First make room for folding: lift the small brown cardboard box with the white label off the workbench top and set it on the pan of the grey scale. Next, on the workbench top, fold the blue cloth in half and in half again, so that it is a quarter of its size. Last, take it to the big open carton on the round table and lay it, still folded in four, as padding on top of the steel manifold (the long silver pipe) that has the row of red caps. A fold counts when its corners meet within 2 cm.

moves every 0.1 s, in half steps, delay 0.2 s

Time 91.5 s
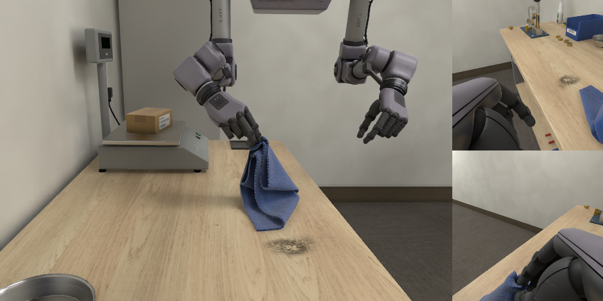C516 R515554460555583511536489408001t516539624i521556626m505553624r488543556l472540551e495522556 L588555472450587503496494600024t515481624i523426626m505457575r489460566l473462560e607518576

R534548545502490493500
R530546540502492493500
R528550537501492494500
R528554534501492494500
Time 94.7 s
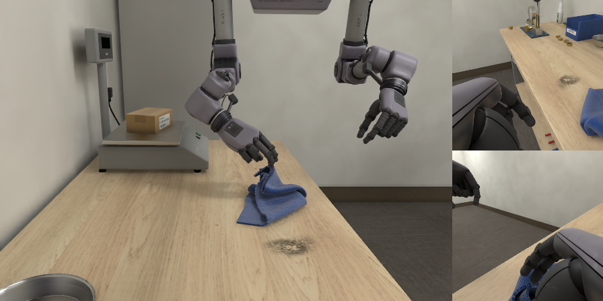C516 R524570477558579521549487414041t515519624i523575625m505575626r489540566l473538560e498522565 L588555472450587503496494600024t515481624i523426626m505457575r489460566l473462560e607518576

R467458440500516503500
R473478431499524506500
R480496424499530506500
R484506422498532507500
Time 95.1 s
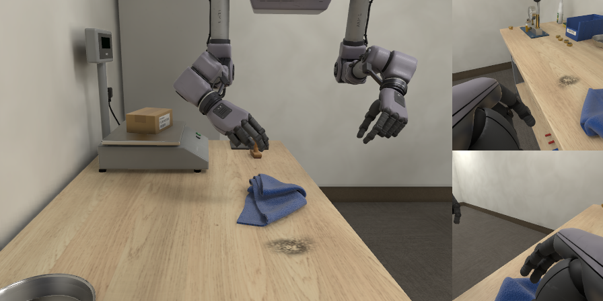C516 R517559467558580516542488410041t515519624i523575625m505575626r489540566l473538560e493522560 L587555472450587503496494600024t515481624i523426626m505457575r489460566l473462560e607518576

R485510421497534510500
R489512426497534510500
R494508452499522506500
hold
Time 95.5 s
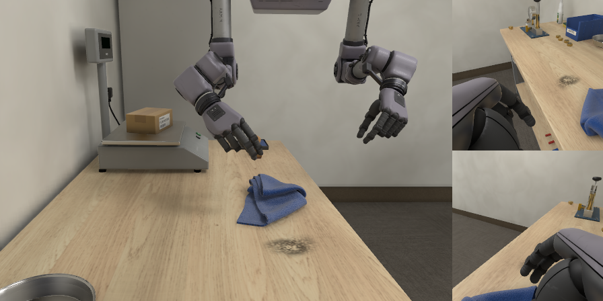C516 R514560451556583503522488403041t515519624i523575625m505575626r489540566l473538560e496521553 L588555472450587503496494600024t515481624i523426626m505457575r489460566l473462560e607518576

R499502498498502501500
hold
hold
R498522487500512503500
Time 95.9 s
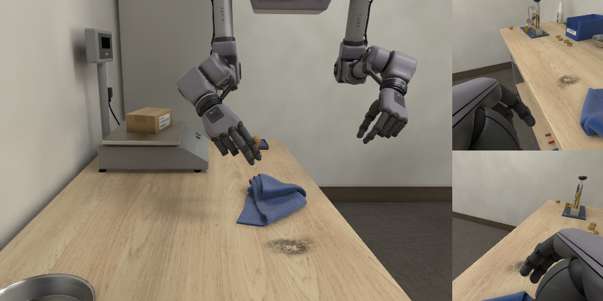C516 R513561446555583499516488402041t515519624i523575625m505575626r489540566l473538560e498521549 L588555472450587503496494600024t515481624i523426626m505457575r489460566l473462560e607518576

R494544472501526504500
R495562464502532506500
R498568464500528507500
R505578474499520506500
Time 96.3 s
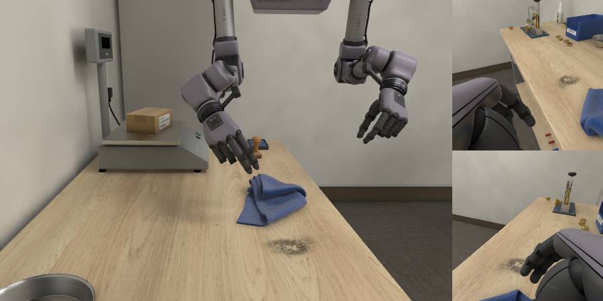C516 R512566443553584493505489401041t515519624i523575625m505575626r489540566l473538560e500521549 L588555472450587503496494600024t515481624i523426626m505457575r489460566l473462560e607518576

R513580488500512503500
R512570496
R509550498
R502526499
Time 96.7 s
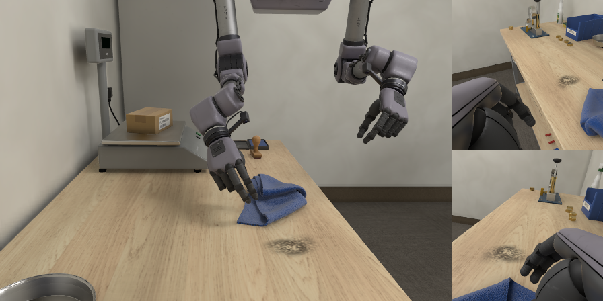C516 R513582438550585487493489401041t515519624i523575625m505575626r489540566l473538560e503520545 L588555472450587503496494600024t515481624i523426626m505457575r489460566l473462560e607518576

hold
R500502500
hold
R500502500
R493510500
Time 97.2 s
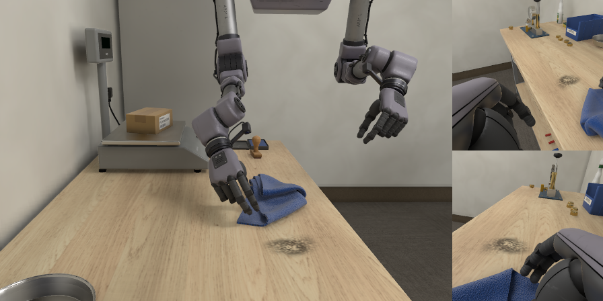C516 R514587438550586487493489401041t515519624i523575625m505575626r489540566l473538560e503519542 L588555472450587503496494600024t515481624i523426626m505457575r489460566l473462560e607518576

R487516500500498500500
R490514500
hold
hold
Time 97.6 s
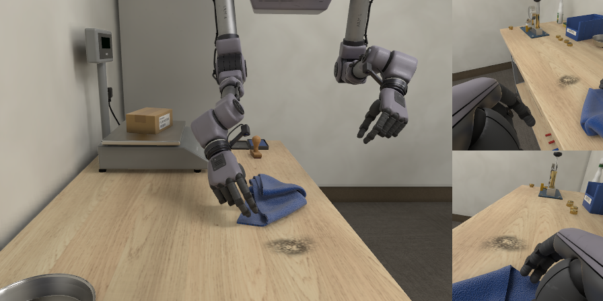C516 R513588438550586487493489401041t515519624i523575625m505575626r489540566l473538560e502519542 L588555472450587503496494600024t515481624i523426626m505457575r489460566l473462560e607518576

hold
hold
R500502500
R498506501
R498508501
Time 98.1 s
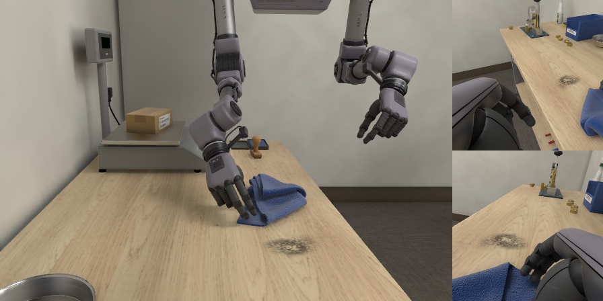C516 R512589438550586487493489401041t515519624i523575625m505575626r489540566l473538560e501519541 L588555472450587503496494600024t515481624i523426626m505457575r489460566l473462560e607518576

R500508500497500500500
R500508500
R500510500
R500500500
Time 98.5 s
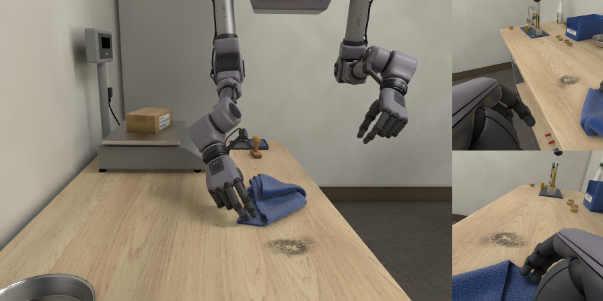C516 R512591438550585486493488401041t516519624i523575625m505575625r489540566l473538560e500519541 L588555472450587503496494600024t515481624i523426626m505457575r489460566l473462560e607518576

R501498502t498501500
hold
hold
Rm500499500
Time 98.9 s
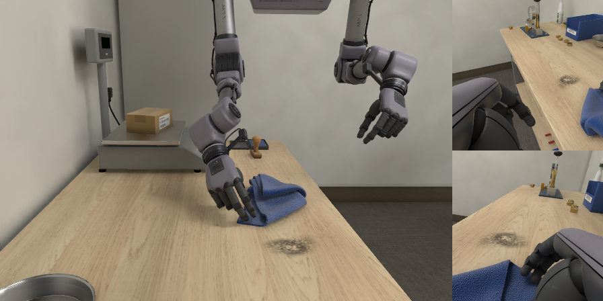C516 R512590438550585486493488401040t515519624i523575625m505575625r489540566l473538560e500519541 L588555472450587503496494600024t515481624i523426626m505457575r489460566l473462560e607518576

hold
Rt499503500i500497500m500497500
R500504500t500505500i500495500m500495500
R503504500i500495500m500495500
R503506500t500505500i499495500m500495500
R503506500t499504500i499495500m500495500
Rt499504500i499495500m500495500
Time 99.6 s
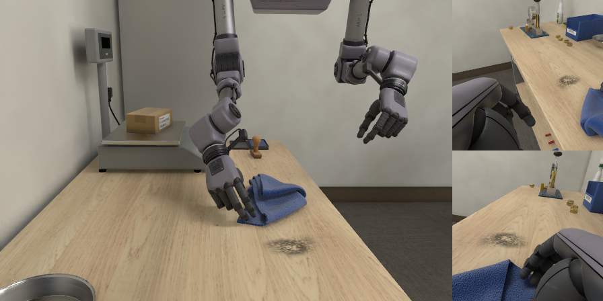C516 R512591438550585486493488401032t516523624i523570625m505570625r489540566l473538560e500519541 L587555472450587503496494600024t515481624i523426626m505457575r489460566l473462560e607518576

Rt499505500i499494500m500495500
Rt499505500i499494500m500495500
R502506503503500500500t500505500i499494500m500495500
Rt500505500i499494500m500494500
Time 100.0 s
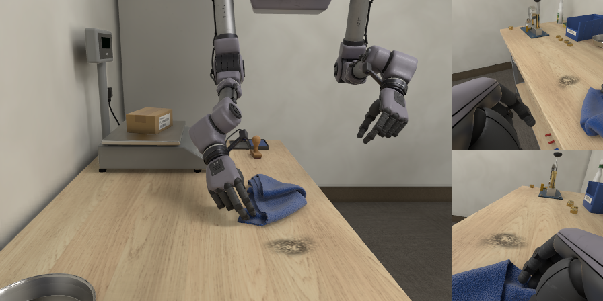C516 R512591437550585486493487401022t515528625i522563626m505566625r489540566l473538560e500519540 L588555472450587503496494600024t515481624i523426626m505457575r489460566l473462560e607518576

Rt500505500i499494500m500494500
R502508506t500506500i499494500m500494500
Rt500506500i499493500m500501500
Rt500506499i499493499
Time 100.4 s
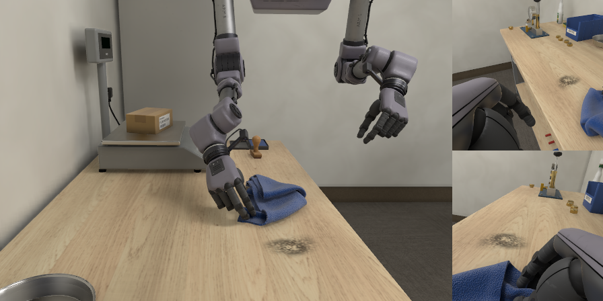C516 R512590437550586486493488401010t515533625i521556626m505561626r489540566l473538560e501519540 L588555472450587503496494600024t515481624i523426626m505457575r489460566l473462560e607518576

Rt500507499i499493498m500502500
Rt500508499
Rt500505498i500495498m500499500
Rt501511496i499492497m500496499r500500498l500500498
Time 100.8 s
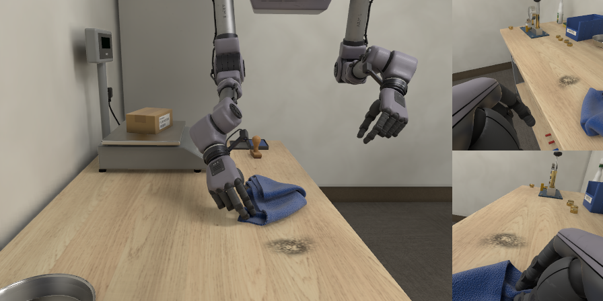C516 R513591437550586486493488401006t515536625i521553626m505561625r489540566l473538560e501519540 L588555472450587503496494600024t515481624i523426626m505457575r489460566l473462560e607518576

Rt501516494i499489496m500494498r500500497
R502508506t501517494i499489496m500494498l500500497
Rr500500497
Rr500500497l500500498
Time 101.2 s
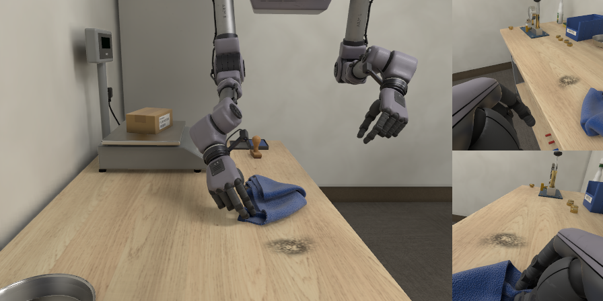C516 R513591437550586486493488401003t515537625i521552626m505558624r489540564l473538558e501519540 L588555472450587503496494600024t515481624i523426626m505457575r489460566l473462560e607518576

Rl500500498
Rr500500497l500500498
Rl500500498
R499494506499500498500r500501497l500501498
R497462510495500494500l500501498
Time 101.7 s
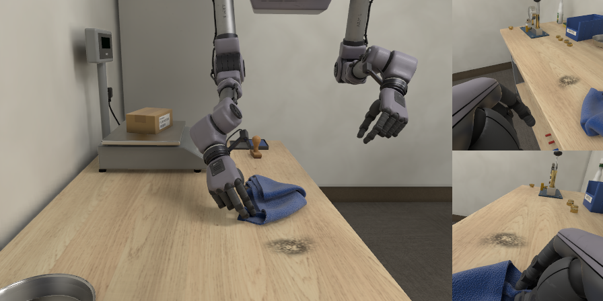C516 R513591437550586486493488401003t515537625i521553626m505557623r489540560l473538555e501519540 L588555472450587503496494600024t515481624i523426626m505457575r489460566l473462560e607518576

R493430510492500489500t502516495r500501498l500501498
R490412507489500488500r500501498l500501498
R490410507489498488500r500501499
R492410506489498488500r500502499l500501499
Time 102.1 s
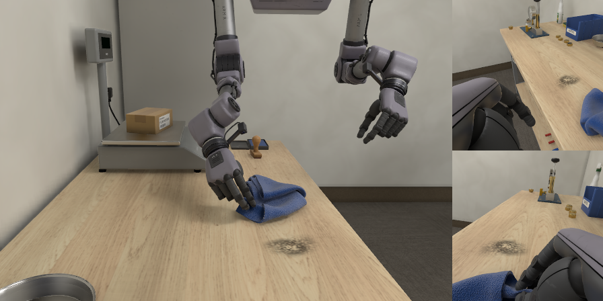C516 R512584439553583484492485401002t514537625i521552626m505557623r488541557l473539553e501520545 L588555472450587503496494600024t515481624i523426626m505457575r489460566l473462560e607518576

R490410503489498488500
R490412500489498488500
R490410497489498488500
R492412496490498490500
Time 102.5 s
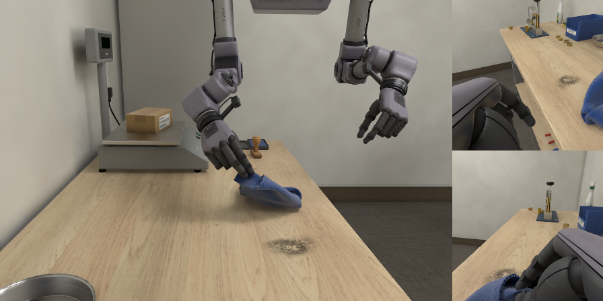C516 R511565440559578478492478403002t514538625i521553626m505557624r488543556l472540551e499521552 L588555472450587503496494600024t515481624i523426626m505457575r489460566l473462560e607518576

R492412493488498491500
R492410493487498490500
R492412493487498490500
R492414493488498491500
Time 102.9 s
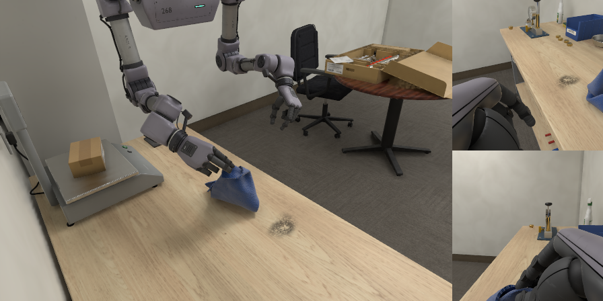C531 R497615424569572514547471417002t514538625i521553626m505557624r488543556l472540551e421590512 L543623496457587475440494580024t515481624i523426626m505457575r489460566l473462560e500586593

R497410488495498486500
R499412486495498486500i499488496
R501412486495498488500
R503414484498498490500
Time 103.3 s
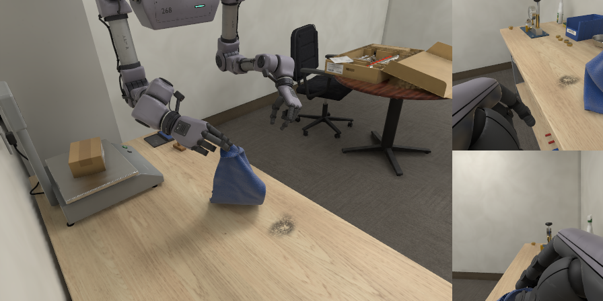C531 R497596422575565512545464418002t514538625i521553626m505557624r488543556l472540551e418590509 L543623496457587475440494580024t515481624i523426626m505457575r489460566l473462560e500586593

R505412482498498490500
R507414480498498492500
R509414480496498492500
R509410480496498492500
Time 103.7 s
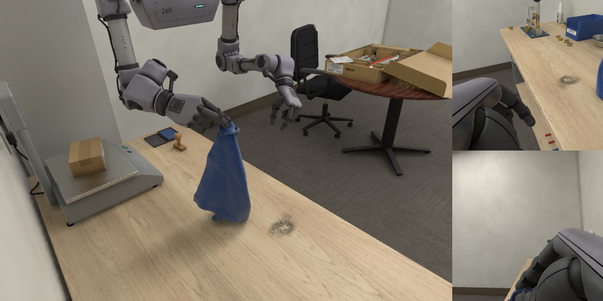C531 R497578419580559512543458420002t514538625i521553626m505557624r488543556l472540551e418589503 L543623496457587475440494580024t515481624i523426626m505457575r489460566l473462560e500586593

R507412480498498492500
R507414480498498492500
R507426484498500494500
R506456490498500496500
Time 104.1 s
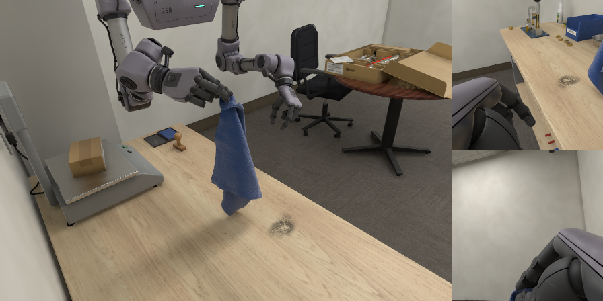C531 R499560415582556512542454421002t514538625i521553626m505557624r488543556l472540551e421587493 L543623496457587475440494580024t515481624i523426626m505457575r489460566l473462560e500586593

R502486498
hold
hold
hold
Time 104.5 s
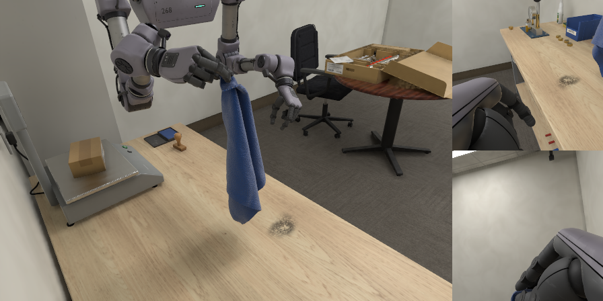C531 R500550413584553511541452422002t514538625i521553626m505557624r488543556l472540551e424584487 L543623496457587475440494580024t515481624i523426626m505457575r489460566l473462560e500586593

hold
hold
hold
hold
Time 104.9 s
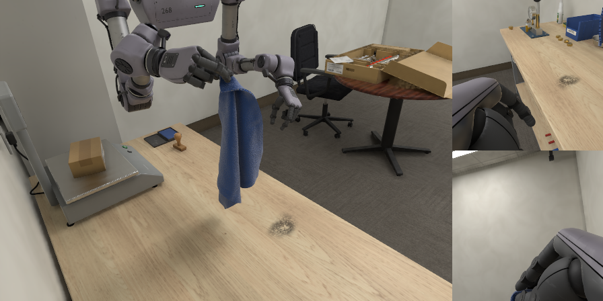C531 R500550413584553511541452422002t514538625i521553626m505557624r488543556l472540551e423585487 L543623496457587475440494580024t515481624i523426626m505457575r489460566l473462560e500586593

hold
hold
hold
hold
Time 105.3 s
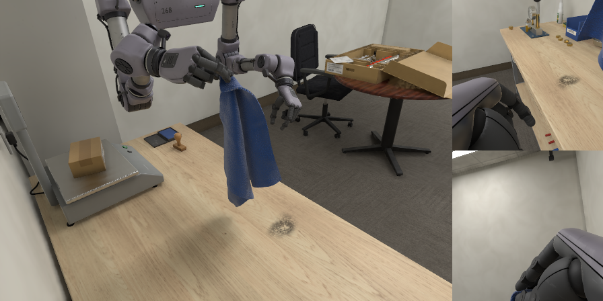C531 R500550413584553511541452422002t514538625i521553626m505557624r488543556l472540551e423585487 L543623496457587475440494580024t515481624i523426626m505457575r489460566l473462560e500586593

hold
hold
hold
hold
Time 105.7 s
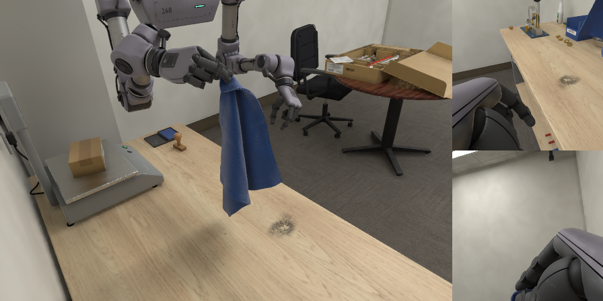C531 R500550413584553511541452422002t514538625i521553626m505557624r488543556l472540551e423585487 L543623496457587475440494580024t515481624i523426626m505457575r489460566l473462560e500586593

hold
hold
hold
hold
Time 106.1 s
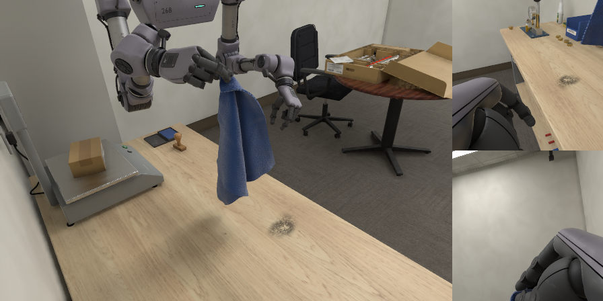C531 R500550413584553511541452422002t514538625i521553626m505557624r488543556l472540551e423585487 L543623496457587475440494580024t515481624i523426626m505457575r489460566l473462560e500586593

hold
hold
hold
hold
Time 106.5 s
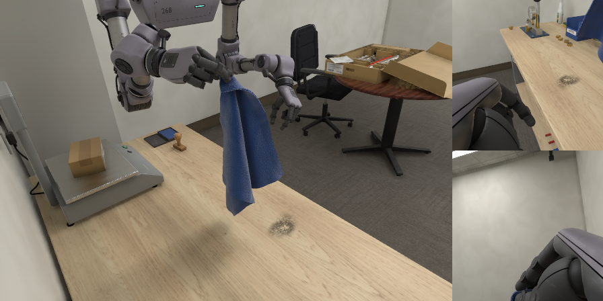C531 R500550413584553511541452422002t514538625i521553626m505557624r488543556l472540551e423585487 L543623496457587475440494580024t515481624i523426626m505457575r489460566l473462560e500586593

hold
hold
hold
hold
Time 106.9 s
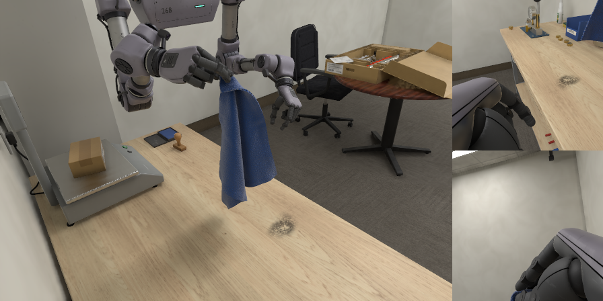C531 R500550413584553511541452422002t514538625i521553626m505557624r488543556l472540551e423585487 L543623496457587475440494580024t515481624i523426626m505457575r489460566l473462560e500586593

hold
hold
hold
hold
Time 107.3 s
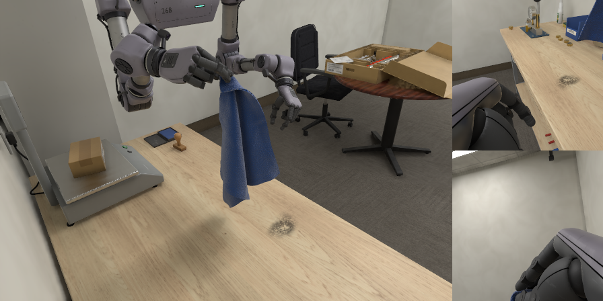C531 R500550413584553511541452422002t514538625i521553626m505557624r488543556l472540551e423585487 L543623496457587475440494580024t515481624i523426626m505457575r489460566l473462560e500586593

hold
hold
hold
hold
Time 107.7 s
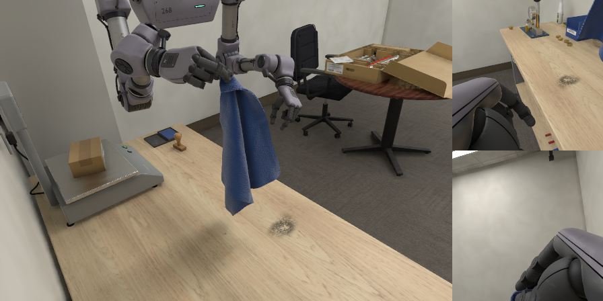C531 R500550413584553511541452422002t514538625i521553626m505557624r488543556l472540551e423585487 L543623496457587475440494580024t515481624i523426626m505457575r489460566l473462560e500586593

hold
Lt500501500i500499500
Lt500507501i501492501m500499509
Lt500517501i502481501m500489531
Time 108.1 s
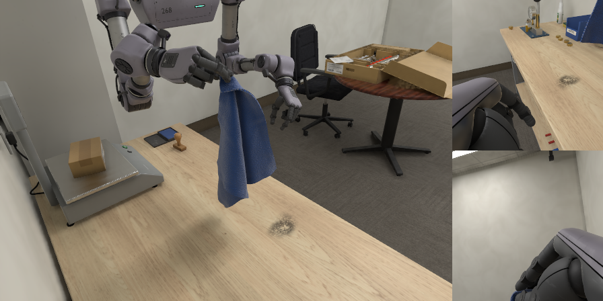C531 R500550413584553511541452422002t514538625i521553626m505557624r488543556l472540551e423585487 L543623496457587475440494580024t515481624i523426626m505457575r489460566l473462560e500586593

Lt500526500i503473499m500460547
Lt500524498m500447540
Li501487497m500450519
Lm500471502
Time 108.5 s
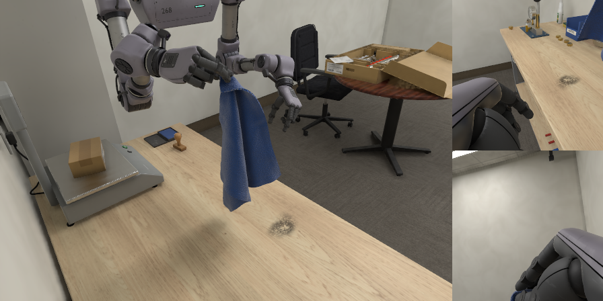C531 R500550413584553511541452422002t514538625i521553626m505557624r488543556l472540551e423585487 L543623496457587475440494580055t515497626i525407627m505446607r489460566l473462560e500586593

Lm500487499
hold
L501496488498502502500t500499500i499506501m500503500
L508488456494508504500t500495501i499510501m500508500
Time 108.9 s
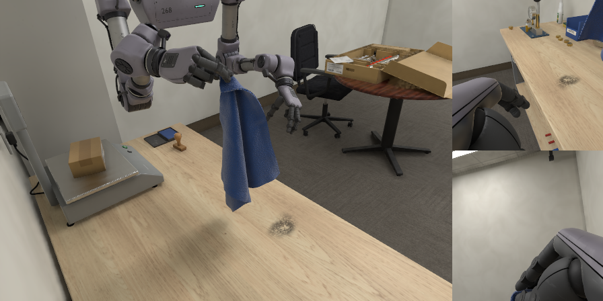C531 R500550413584553511541452422002t514538625i521553626m505557624r488543556l472540551e423585487 L543623496457587475440494580096t515511623i526395624m505395625r489460566l473462560e500586593

L515480421490516506500t500492501i499512501m500511500
L516476407488518509500t500490501i499511500m500511500
L516474403488520511500t500489500i499510500m500511500
L516476405488520511500t500489500i499510500m500511500
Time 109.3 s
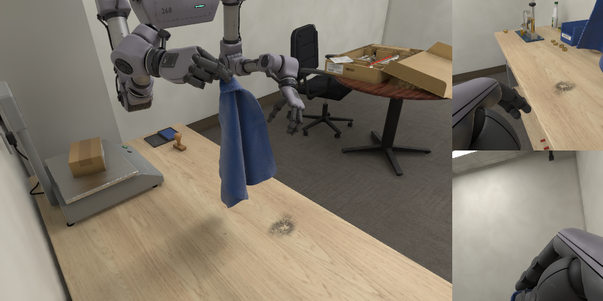C531 R500550413584553511541452422002t514538625i521553626m505557624r488543556l472540551e423585487 L544621488454585474445495583089t515507624i525405625m505402625r489460566l473462560e504588586

L516476407488518509500t500489500i499505500m500511500
L516476405488518509500t500495500i500505500m500505500
L514476405488518511500t500496500i500503500m500504500
L516476405488518511500t500496500
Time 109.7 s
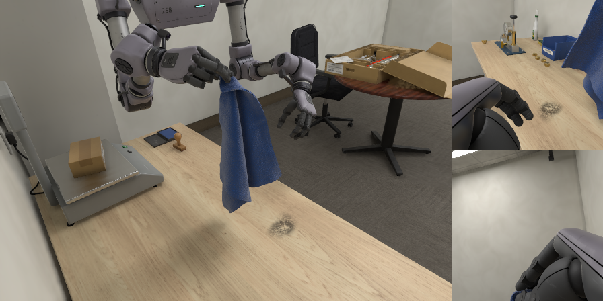C531 R500550413584553511541452422002t514538625i521553626m505557624r488543556l472540551e424585487 L547616469444579475457499590062t515493624i524416625m505416625r489460566l473462560e516590568

L516476405486518509500t500499500m500501500
L512480403486518509500t500495500i500503500m500503500r500500499l500500499
L506484404488518511500t500499500i500501500m500501500r500501500
L500490402488518511500t500497500i500501500m500502500r500500499
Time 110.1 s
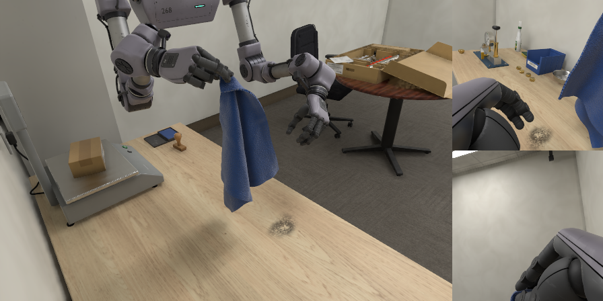C531 R500550413584553511541452422002t514538625i521553626m505557624r488543556l472540551e424585487 L549611449435573476470504595054t515489624i524419625m505419625r489460566l473462560e527586549

L496494402486520509500t500500499i500499500m500499500r500500501
L492498410486518509500t500500499l500500501
L493500420490516506500t500501500
L494502444494510504500
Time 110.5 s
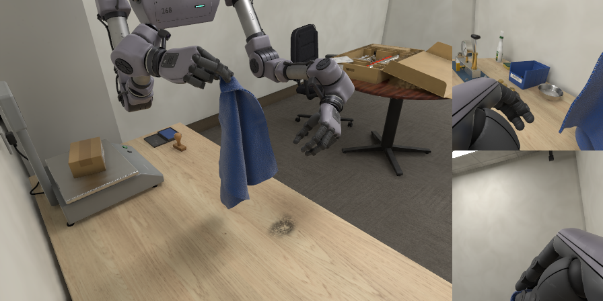C531 R500550413584553511541452422002t514538625i521553626m505557624r488543556l472540551e424585487 L549608429427565480483511598050t515486624i523421625m505421625r489460566l473462559e535575529

L497500470496504502500
hold
hold
hold
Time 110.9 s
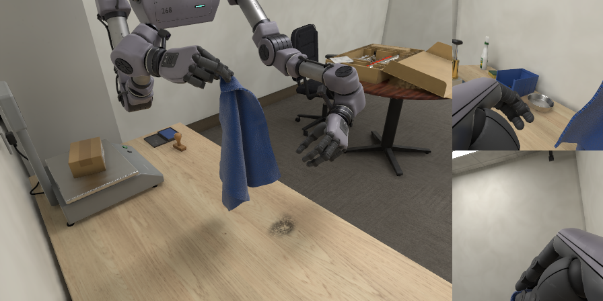C531 R500550413584553511541452422002t514538625i521553626m505557624r488543556l472540551e424585487 L548607417423561483491515598052t515487624i523420625m505420625r489460567l473462560e541562515

L492504500496490508500t500497500i500502500m500503500
L482510503493480518500t500495500i500505500m500505500
L476516505491476524500t500495500m500505500
L476512503491474524500t500495500i500504500m500504500
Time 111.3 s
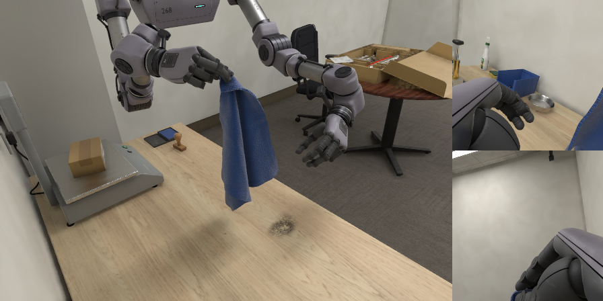C531 R500550413584553511541452422002t514538625i521553626m505557624r488543556l472540551e423585487 L547608417422560480488516598051t515487624i523420625m505420625r489460567l473462560e541564516

L476510499491474524500r500500499l500500499
L470512499491474522500t500501500
L464514494491476522500t499500500i500501500m500501500
L453514486493478520500t500499500m500500499
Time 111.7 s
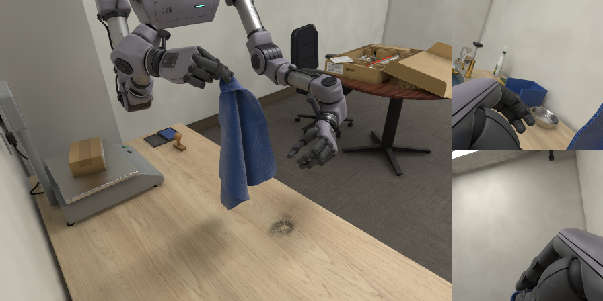C531 R500550413584553511541452422002t514538625i521553626m505557624r488543556l472540551e423585487 L542610417418545463468518593040t515481624i523425625m505426625r489460566l473462560e534573525

L449512476495486512500m500499500
L447510470m500499500
L457508472
L469506479500500500500
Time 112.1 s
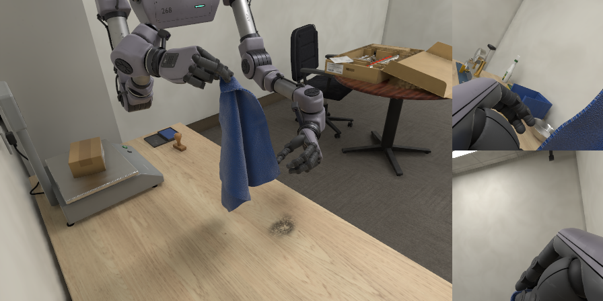C531 R500550413584553511541452422002t514538625i521553626m505557624r488543556l472540551e423585487 L534612414420532450453517586039t515480624i523426625m505426625r489460566l473462559e525577528

L486504491
L496502496
hold
hold
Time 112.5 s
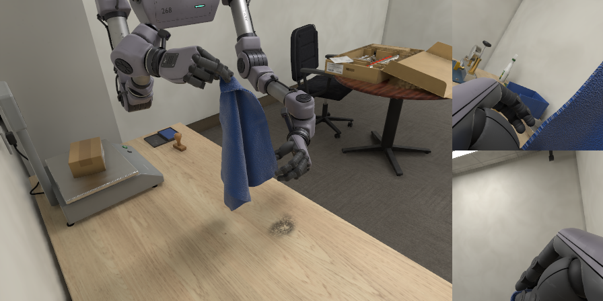C531 R500550413584553511541452422002t514538625i521553626m505557624r488543556l472540551e423585487 L527613410420531449452518586039t515480624i523426625m505426625r489460566l473462559e522576524

hold
Lt500498500i500502500m500502500
Lt500495500i500505500m500505500
hold
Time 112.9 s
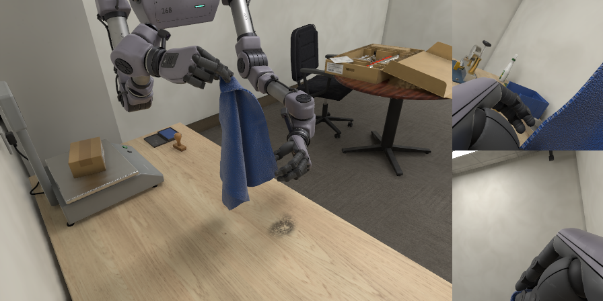C531 R500550413584553511541452422002t514538625i521553626m505557624r488543556l472540551e423585487 L527613410420531449452518586039t515480624i523426625m505426625r489460566l473462559e522576524

Lt500496500i500505500m500505500
Lt500496500i500505500m500505500
Lt500496500i500505500m500505500
Lt500496500i500505500m500505500
